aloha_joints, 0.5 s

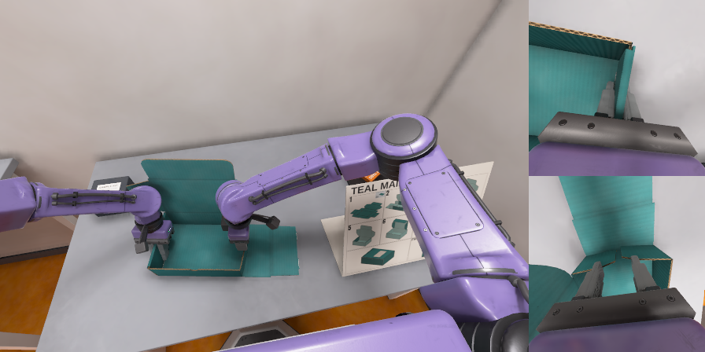R joints 94 13 61 102 -72 -73 28, 395 9 90, 1 0 -100, -99 16 -1, 50. L joints 103 34 32 94 -46 -65 46, 407 262 26, -33 6 -94, 18 98 0, 14. Torso joints 830. Base. Head -9 53. Camera 118 -12 741, 60 -9 -80, -16 -99 0
[1.790, 0.586, 0.551, 1.647, -0.798, -1.136, 0.807, 0.15, 1.643, 0.223, 1.070, 1.775, -1.251, -1.275, 0.493, 0.53, 0.830, 0.000, 0.000, 0.000, -0.157, 0.924]

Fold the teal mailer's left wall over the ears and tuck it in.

[1.734, 0.562, 0.572, 1.583, -0.762, -1.170, 0.790, 0.12, 1.630, 0.221, 1.069, 1.756, -1.247, -1.271, 0.473, 0.54, 0.829, 0.000, 0.000, -0.001, -0.157, 0.924]
